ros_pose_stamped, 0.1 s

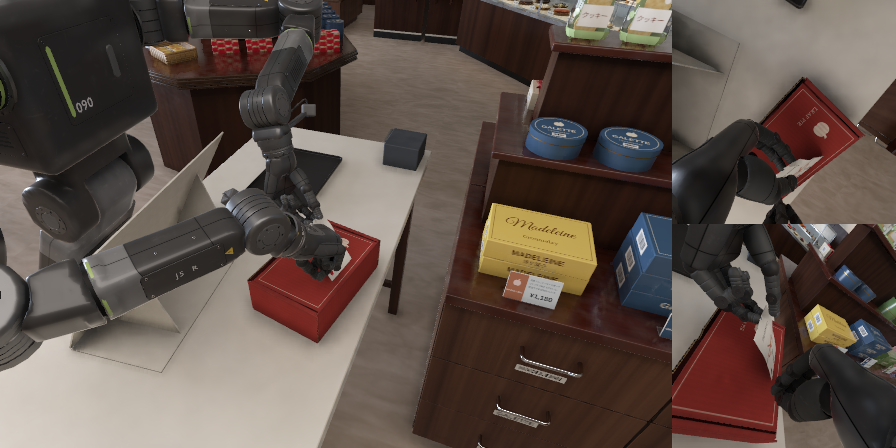R 481 -61 937, 1 6 -100, 49 87 5, 0, tips 15 45 123, 23 50 125, 5 48 124, -10 43 56, -22 42 51. L 442 47 977, 75 -34 -57, 54 -20 82, 12, tips 15 -34 125, 24 -61 126, 6 -60 125, -10 -40 66, -21 -39 59. Base. Camera 667 -560 1470, -22 75 -62, 96 29 1
right_pose: {position: {x: 0.4813, y: -0.0609, z: 0.9366}, orientation: {x: -0.256, y: -0.966, z: -0.028, w: 0.002}}
right_gripper: {position: 0.0000}
right_thumb: {thumb_x: 0.0147, thumb_y: 0.0453, thumb_z: 0.1227}
right_index: {index_x: 0.0234, index_y: 0.0496, index_z: 0.1252}
right_middle: {middle_x: 0.0047, middle_y: 0.0478, middle_z: 0.1237}
right_ring: {ring_x: -0.0100, ring_y: 0.0426, ring_z: 0.0561}
right_little: {little_x: -0.0219, little_y: 0.0418, little_z: 0.0508}
left_pose: {position: {x: 0.4420, y: 0.0465, z: 0.9767}, orientation: {x: 0.735, y: 0.496, z: 0.243, w: 0.394}}
left_gripper: {position: 0.0116}
left_thumb: {thumb_x: 0.0146, thumb_y: -0.0336, thumb_z: 0.1249}
left_index: {index_x: 0.0240, index_y: -0.0606, index_z: 0.1256}
left_middle: {middle_x: 0.0060, middle_y: -0.0599, middle_z: 0.1254}
left_ring: {ring_x: -0.0097, ring_y: -0.0402, ring_z: 0.0661}
left_little: {little_x: -0.0212, little_y: -0.0393, little_z: 0.0592}
base: {forward: 0.0000, left: 0.0000, turn_left: 0.000}

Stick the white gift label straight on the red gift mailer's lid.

right_pose: {position: {x: 0.4819, y: -0.0563, z: 0.9354}, orientation: {x: -0.256, y: -0.966, z: -0.028, w: 0.002}}
right_thumb: {thumb_x: 0.0177, thumb_y: 0.0615, thumb_z: 0.1155}
right_index: {index_x: 0.0208, index_y: 0.0400, index_z: 0.1212}
right_middle: {middle_x: 0.0050, middle_y: 0.0406, middle_z: 0.1195}
right_ring: {ring_x: -0.0101, ring_y: 0.0428, ring_z: 0.0560}
right_little: {little_x: -0.0214, little_y: 0.0415, little_z: 0.0513}
left_pose: {position: {x: 0.4307, y: 0.0486, z: 0.9605}, orientation: {x: 0.735, y: 0.498, z: 0.239, w: 0.392}}
left_gripper: {position: 0.0118}
left_thumb: {thumb_x: 0.0145, thumb_y: -0.0335, thumb_z: 0.1249}
left_index: {index_x: 0.0241, index_y: -0.0607, index_z: 0.1257}
left_middle: {middle_x: 0.0069, middle_y: -0.0599, middle_z: 0.1254}
left_ring: {ring_x: -0.0097, ring_y: -0.0403, ring_z: 0.0662}
left_little: {little_x: -0.0211, little_y: -0.0393, little_z: 0.0592}
